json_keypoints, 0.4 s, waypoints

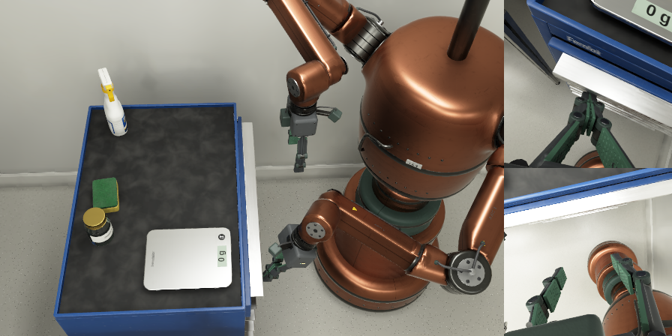R 438 -184 232, 0 0 -100, -65 -76 0, 83. L 685 -55 48, 35 -24 -90, -57 -82 0, 0. Camera 1183 295 1369, -45 -38 -81, -67 74 2
{"right": {"points": [438.4, -183.8, 352.3, 472.2, -144.6, 232.4, 404.7, -222.7, 232.3]}, "left": {"points": [642.0, -25.6, 156.9, 678.9, -62.7, 48.5, 690.2, -46.3, 48.5]}}

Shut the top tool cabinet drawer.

{"right": {"points": [438.3, -183.2, 351.4, 472.2, -144.1, 231.5, 404.8, -222.2, 231.4]}, "left": {"points": [648.8, -32.4, 158.0, 685.8, -70.0, 49.8, 697.2, -53.4, 49.8]}}
